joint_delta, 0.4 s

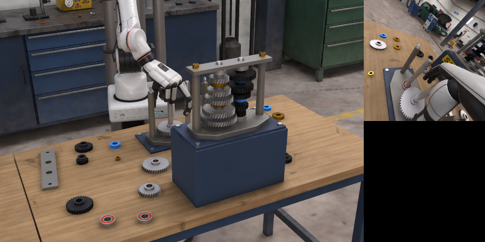R joints -1 -10 130 29 54 -97, 464 130 936, 0 -1 -100, 55 84 -1, 124, tips 21 -7 177, 34 139 178, 9 139 178, -14 55 91, -30 56 81. Torso joints 425. Base. Camera 2159 -73 1676, -90 13 -43, 16 99 -2

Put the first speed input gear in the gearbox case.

R501473467449554536501t500500500i500501500m500500500r499501503l500500503 B500500500
